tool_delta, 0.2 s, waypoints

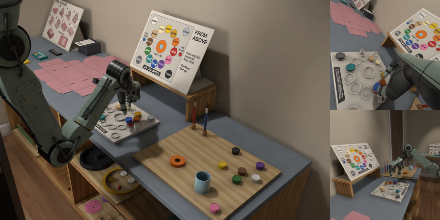R -151 722 1231, 0 100 4, 22 -4 98, 21, tips 19 28 148, 20 85 150, 8 52 89, -13 48 80. Base. Camera 831, 1 51 86, 100 -2 0

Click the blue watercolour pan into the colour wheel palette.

R494500509500499499501t500501500i500500500m500500500r500500500 B500500500
